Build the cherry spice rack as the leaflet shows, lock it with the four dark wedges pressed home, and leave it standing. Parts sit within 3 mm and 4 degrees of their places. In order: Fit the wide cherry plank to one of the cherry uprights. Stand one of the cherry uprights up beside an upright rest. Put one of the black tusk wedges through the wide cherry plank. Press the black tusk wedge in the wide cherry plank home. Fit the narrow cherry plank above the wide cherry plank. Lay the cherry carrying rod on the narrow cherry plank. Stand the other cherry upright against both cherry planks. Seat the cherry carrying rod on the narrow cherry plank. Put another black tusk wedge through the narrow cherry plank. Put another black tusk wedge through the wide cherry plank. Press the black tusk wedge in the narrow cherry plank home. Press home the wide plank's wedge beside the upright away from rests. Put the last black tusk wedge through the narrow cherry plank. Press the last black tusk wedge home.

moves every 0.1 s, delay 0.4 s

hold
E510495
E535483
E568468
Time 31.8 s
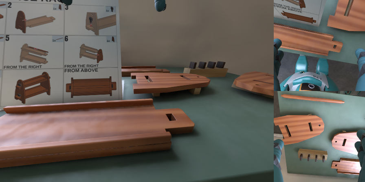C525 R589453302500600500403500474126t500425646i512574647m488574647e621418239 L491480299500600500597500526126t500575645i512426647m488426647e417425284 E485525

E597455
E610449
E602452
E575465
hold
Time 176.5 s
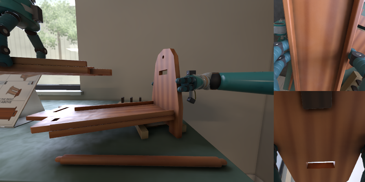C506 R524504331404505473527501404126t500420642i512582641m488577644e620502283 L436489306499600500473499596094t500556646i512446647m488446647e377443260 E491506

L528499507
L529499507
L530499508
L529498508
L527498507
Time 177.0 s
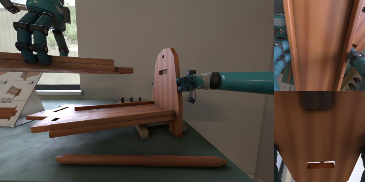C506 R524503331404505473527501404126t500420643i512583641m488577644e620502283 L449489309499600500473500596094t500556646i512446647m488446647e387440270 E491506

L524499507
L520500506
L516500505
L511500504
L507499502
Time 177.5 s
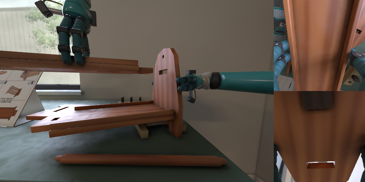C506 R524503331404505473527501404126t500420643i512583641m488577644e620502283 L464488313499600500473500596094t500556646i512446647m488446647e398439280 E491506

L504499501
hold
hold
hold
L502499501500499500500
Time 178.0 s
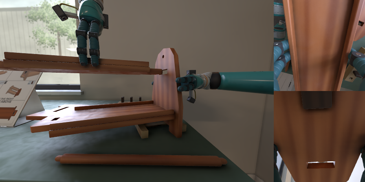C506 R524503331404505473527501404126t500420643i512583641m488577644e620502283 L469489315499600500473499596094t500556646i512446647m488446647e403439283 E491506

L504499501
L506499501e505496501
L507499501
L506499501
L504499500
L502499500
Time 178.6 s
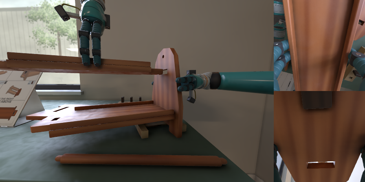C506 R524503331404505473527501404126t500420643i512583641m488577644e620502283 L471489315499600500472499596094t500556646i512446647m488446647e404438283 E491506

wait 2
L502499501
L503499501
L503499501
L503499501
L504499501
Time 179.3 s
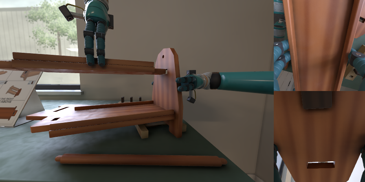C506 R524503331404505473527501404126t500420643i512583641m488577644e620502283 L473489315499600500472499596094t500556646i512446647m488446647e406438284 E491506

L505499501
L505499501500500499500
L504499501
L502499501
hold
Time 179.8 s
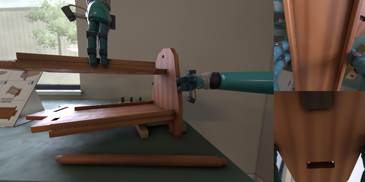C506 R524503331404505473527501404126t500420643i512583641m488577644e620502283 L474489316499600500472499596094t500556646i512446647m488446647e408438285 E491506

hold
L503500501
L505500502
L508499502
L510499502
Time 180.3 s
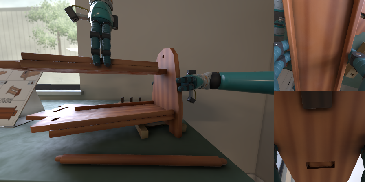C506 R524503331404505473527501404126t500420643i512583641m488577644e620502283 L476489316500600500472500596094t500556646i512446647m488446647e408438285 E491506

L512499503
L512499504
L512499504
L512499504
L510499503
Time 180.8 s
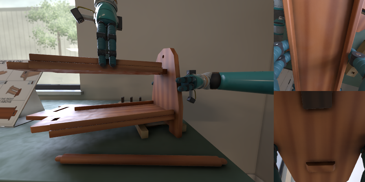C506 R524503331404505473527501404126t500420643i512583641m488577644e620502283 L480489317500600500472500596094t500556646i512446647m488446647e412438287 E491506

Ri500484506m500475507 L508499502
L506499502
L505498502
L504498501
L503499501
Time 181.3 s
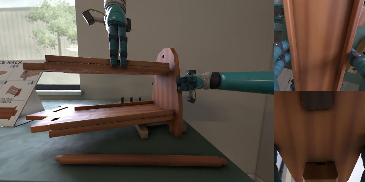C506 R524503331404505473527501404126t500420643i512583641m488577644e620502283 L485489319500600500472500596094t500556646i512446647m488446647e417438289 E491506

L503499501
hold
hold
L501500500
R501504500 L501501500500500499500
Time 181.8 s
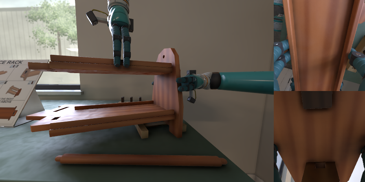C506 R524503331404505473527501404126t500420643i512583641m488578644e620502283 L487489320499600500472500596094t500556646i512446647m488446647e419438290 E491506

R501505500 L501501500500500498500
L501501500
R501506501 L501501500500499498500
L501501500
L501501500501500499500
hold
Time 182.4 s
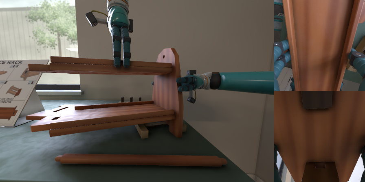C506 R524503331404505473527501404126t500420643i512583641m488578644e620502283 L486489320501600500472500596094t500557646i512446647m488446647e418438290 E491506

hold
hold
L501500501500500499500
L502501501
L501502501500500498500
hold
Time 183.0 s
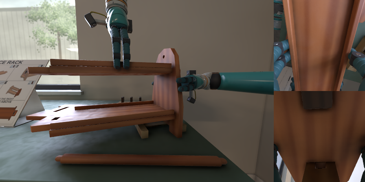C506 R524503331404505473527501404126t500421643i512583641m488578644e620502283 L486490319502600501472500596094t500557646i512446647m488446647e417439290 E491506

L501501501
L502501501500500499500
hold
hold
R502506501 L502502501500500499500t500478499i500519500m500519500
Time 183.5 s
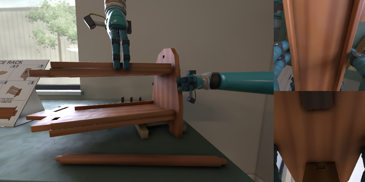C506 R524503331404505473527501404126t500421643i512583641m488578644e620502283 L486491320504600501472500596094t500556646i512446647m488446647e416440290 E491506

Lt500492501i500507501m500506501
L502502501500500499500t500501500i500499500m500499500
R503506500t500530508m500473507 Lt500502500i500498500m500498500
Lt500503500i500497500m500497500
Lt500503500i500496500m500496500
R503506501 Lt500510500i500489500m500488500
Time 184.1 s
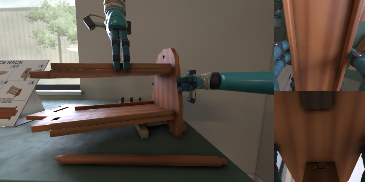C506 R524503331404505473527501404126t500421643i512583641m488578644e620502283 L486491320506600502472500596096t500558646i512445647m488445647e415440290 E491506

Lt500510500i500489500
Lt500507500
hold
hold
L500494501
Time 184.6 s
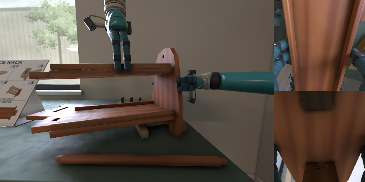C506 R524503331404505473527501404126t500420643i512583641m488577644e620502283 L487491320506600502472500596113t500566646i512436647m488436647e415440290 E491506

L501487501
L501480501
L501479500
L501486500
hold
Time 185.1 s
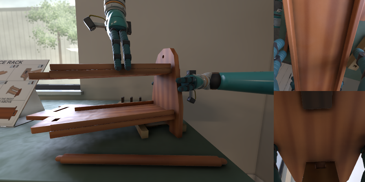C506 R524503331404505473527501404126t500420643i512583641m488577644e620502283 L487489320506600502472500596122t500571645i512431647m488431647e415439289 E491506

hold
hold
hold
L502496496t500495500i500504500m500504500
L504492490t500487500i500512500m500512500
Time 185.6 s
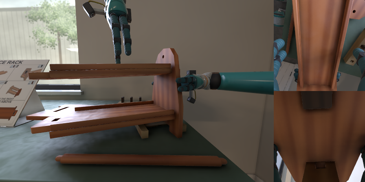C506 R524503331404505473527501404126t500420643i512583641m488577644e620502283 L487483320506600502472500596122t500571645i512431647m488431647e416437288 E491506

L510490482500502500500i500512500m500512500e504489496
L517492477500505501500t500491500i500511500m500511500
L525494472500508502500t500495500i500512500m500511500
L531497470499509502500t500496500i500512500m500512500
L533499469499510502500t500495500i500512500m500511500
L533502469499511502500t500493500i500512500m500512500
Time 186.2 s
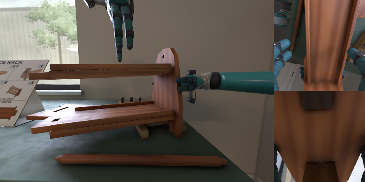C506 R524503331404505473527501404126t500420643i512583641m488577644e620502283 L491479312506600502475500597097t500558646i512444647m488444647e418433287 E491506

L531505471500511502500t500492500i500512500m500512500
L527510474500509502500t500491500i500512500m500512500
L520518481499507502500t500491500i500512500m500512500
L513526489499504501500t500491500i500506500m500511500
L506536495500502500500t500489500i500505500m500505500
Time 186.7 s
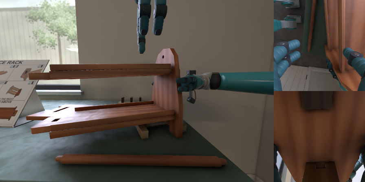C506 R524503331404505473527501404126t500420643i512583641m488577644e620502283 L507479296501600501494499600071t500549646i512462647m488461647e433429289 E491506

L502543498t500488500i500504500m500504500
L501545500t500488500e501518509
L501545501t500494499i500507499m500507499
L501546501t500497500i500501500m500501500
L501546501t500498500
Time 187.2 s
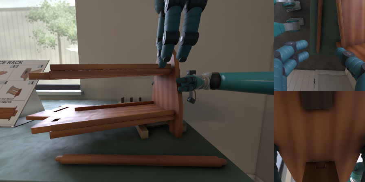C506 R524503331404505473527501404126t500420643i512583641m488577644e620502283 L513495290500600501501499600044t500534646i512473647m488473647e439435292 E491506

L501541501
L501535500
L501526500m500499500
L500517500
L500508501
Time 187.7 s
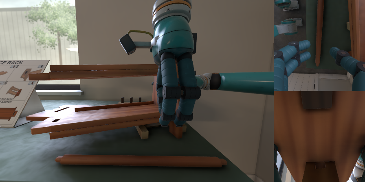C506 R524504331404505473527501404126t500420643i512583641m488577644e620502283 L513519290500600500501500600034t500527646i512476647m488476647e441447297 E491506

hold
L501500501
hold
Lt500499500m500501500
L501503500t500494499i500504499m500504499
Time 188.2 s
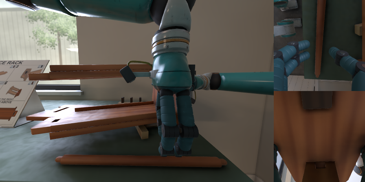C506 R524504331404505473527501404126t500420643i512583641m488577644e620502283 L513527290500600500501500600034t500526646i512475647m488475647e441451298 E491506

L501507500t500497500i500503500m500503500
L500512500t500494498i500505499m500505499
L500515500t500501500i500501500m500501500
L500516500e504506501
L501515501
L501512501
L501508500m500499500
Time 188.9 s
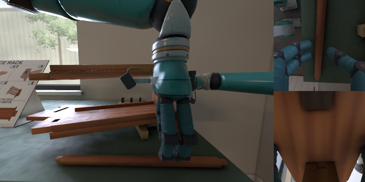C506 R524504331404505473527501404126t500420643i512583641m488577644e620502283 L513532289500600500501500600024t500521645i512479646m488479646e442454299 E491506

L500504500
L500502501
hold
hold
Lt500496500i500503500m500503500
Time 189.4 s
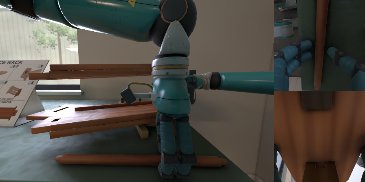C506 R524503331404505473527501404126t500420643i512583641m488577644e620502283 L513537289500600500501500600027t500523645i512479646m488478646e443456299 E491506

Li500504500m500504500
Lt500496500m500504500
Lt500496500i500504500m500504500
Lt500496500i500504500m500504500
Lt500496500i500504500m500504500
Lt500496500i500504500m500504500
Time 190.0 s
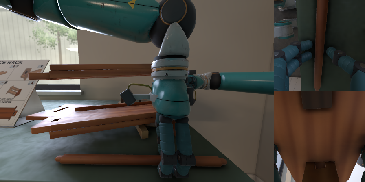C506 R524503331404505473527501404126t500420643i512583641m488577644e620502283 L513537289500600500501500600022t500520645i512481646m488481646e443456299 E491506

Lt500501500i500504500m500504500
Lt500499500i500501500m500501500
Lt500489496i500507497m500507497
Lt500479490i500513494m500513494
Lt500474486i500519491m500518491
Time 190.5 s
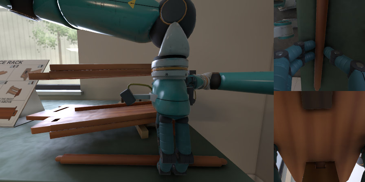C506 R524503331404505473527501404126t500420643i512583641m488577644e620502283 L513537289500600500501500600013t500516646i512486647m488485647e443456299 E491506

hold
Rt500529508m500473508 Lm500519491
Lm500519492
hold
hold
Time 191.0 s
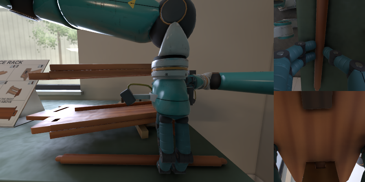C506 R524503331404505473527501404126t500420642i512583641m488577644e620502283 L513537290500600500501500600009t500513644i512487646m488487646e443456299 E491506

hold
L500496500
L500491499499499500500
L499484499500497500500
L498480499500496500500
L495474499500495500500
L492470499500495501500
L490467498500495501500
L489465497499494500500
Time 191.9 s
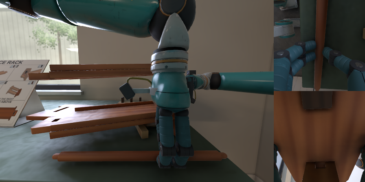C506 R524503331404505473527501404126t500420642i512583641m488577644e620502283 L513531289500600500498500600009t500513644i512487646m488487646e441453299 E491506

L487464497499494500500
L486465497500494501500e484477489
L487465497500494501500
L488464498500494500500
L487464501499495500500
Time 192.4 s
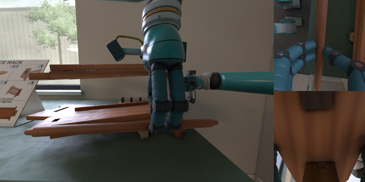C506 R524503331404505473527501404126t500420642i512583641m488577644e620502283 L508515288500600500488500599009t500513644i512487646m488487646e433442295 E491506

L488464503499496500500
L489464507500496500500
L491466511500496501500
L492469516500497501500
L492473520500498500500
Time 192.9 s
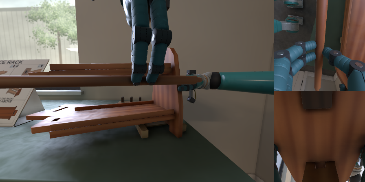C506 R524503331404505473527501404126t500420642i512583641m488577644e620502283 L500495287500600500478500598009t500513644i512487646m488487646e425432289 E491506

L492480525500498500500
L492489529
L494496534e501502502
L495500537
L496503535
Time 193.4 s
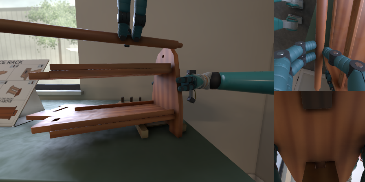C506 R524503331404505473527501404126t500420642i512583641m488577644e620502283 L495478294501600500473500596009t500513644i512487646m488487646e421428285 E491506

L498504532
L500504528
L502503523
L503502516
L502501510
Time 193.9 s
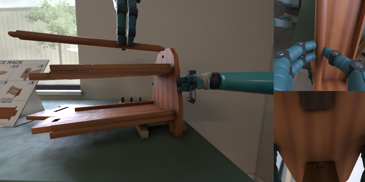C506 R524503331404505473527501404126t500420642i512583641m488577644e620502283 L491477312500600500472500596009t500513644i512487646m488487646e423431288 E491506

L502501505
hold
hold
hold
L502500502
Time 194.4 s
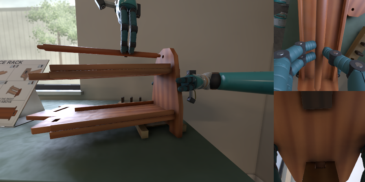C506 R524503331404505473527501404126t500420642i512583641m488577644e620502283 L492478321500600500472500596009t500513644i512487646m488487646e426433289 E491506

L504500502
L505500502t500477488i500520491m500519491
L506500502
L505500502
L505501502
L504501502
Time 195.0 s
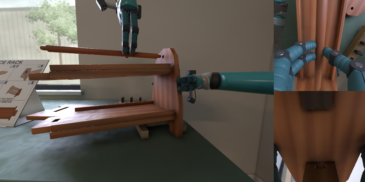C506 R524503331404505473527501404126t500420642i512583641m488577644e620502283 L493478322500600500472500596009t500513644i512487646m488487646e427433290 E491506

L504500502
L504500502
L504500502
hold
hold
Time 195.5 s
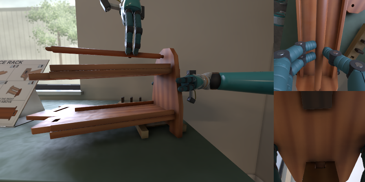C506 R524503331404505473527501404126t500420642i512583641m488577644e620502283 L495478322500600500472500596009t500513644i512487646m488487646e429433290 E491506

hold
L502500501
L504500502
L505500502
L504500502
L504500502
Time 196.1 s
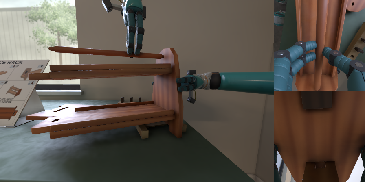C506 R524503331404505473527501404126t500420642i512583641m488577644e620502283 L496478323500600500472500596009t500513644i512488646m488487646e430433291 E491506

L504500501
L504500501
L504500501
hold
hold
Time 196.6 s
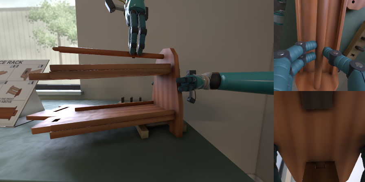C506 R524503331404505473527501404126t500420642i512583641m488577644e620502283 L498478323500600500472500596009t500513644i512488646m488487646e432433291 E491506

hold
L501501501
L501502501500500498500
L500503500501500497500
L500503500
L500502500500500498500
L500502500500500498500
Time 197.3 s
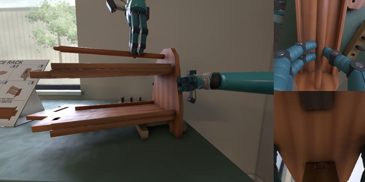C506 R525503331404505473527501404126t500420642i512583641m488577644e620502283 L499478323500600500472500596009t500513644i512488646m488487646e432433291 E491506

L500502501500500498500
hold
L501501500
hold
hold
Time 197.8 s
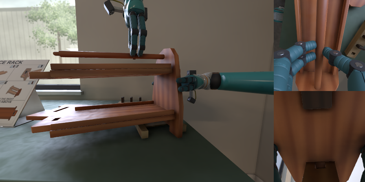C506 R524503331404505473527501404126t500420642i512583641m488577644e620502283 L498479323504600501472500596009t500513644i512488646m488487646e429434291 E491506

L501500501
Lt500482492i500515493m500514494
Lt500494498i500505498m500505498
Lt500501500i500499500m500499500
Lt500502500i500498500m500498500
Lt500503499i500497500m500497500
